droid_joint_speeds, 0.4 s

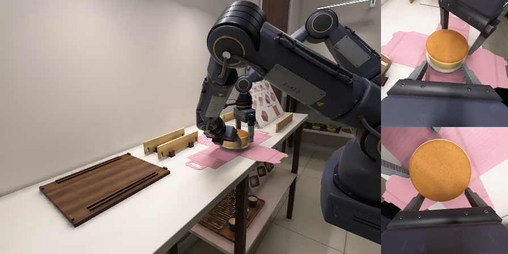R joints -32 53 -13 83 -11 56 152, 503 -24 883, -3 -4 -100, 85 -53 0, 102. L joints 25 48 24 99 27 33 69, 517 78 883, 16 -77 -62, -98 -20 0, 85. Torso joints 505. Base. Camera 58 739 1179, 69 -67 -28, -71 -71 -4

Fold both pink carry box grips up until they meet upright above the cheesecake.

[0.14, -0.32, 0.00, 0.31, -0.10, -0.08, -0.38, 0.15, -0.28, -0.35, -0.41, -0.07, -0.34, 0.32, 0.33, 0.14, 0.000, 0.000, 0.000, 0.000]
